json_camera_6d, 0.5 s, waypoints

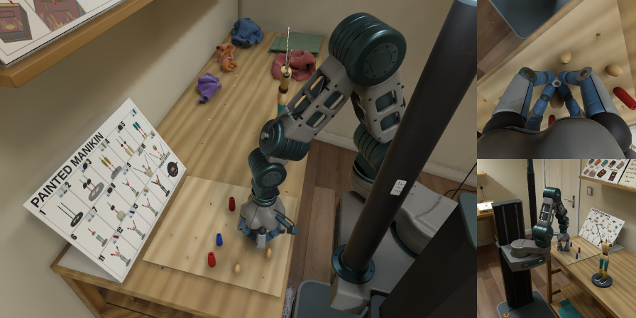R 59 208 837, 0 73 68, -100 -5 5, 15, tips 0 -17 158, 18 0 157, 0 17 158, -17 0 158. Base. Camera 758, 0 -73 -68
{"arm": {"position": [0.059, 0.208, 0.837], "rotation": [-0.068, 0.682, -0.728, -0.998, -0.048, 0.048], "gripper": 0.015, "thumb": [0.000, -0.017, 0.158], "index": [0.018, 0.000, 0.157], "middle": [0.000, 0.017, 0.158], "ring": [-0.017, 0.000, 0.158]}, "base": [0.000, 0.000, 0.000]}

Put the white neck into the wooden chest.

{"arm": {"position": [0.057, 0.174, 0.808], "rotation": [-0.068, 0.682, -0.728, -0.998, -0.048, 0.049], "gripper": 0.012, "thumb": [0.000, -0.016, 0.157], "index": [0.016, 0.000, 0.157], "middle": [0.000, 0.016, 0.158], "ring": [-0.015, 0.000, 0.157]}, "base": [0.000, 0.000, 0.000]}
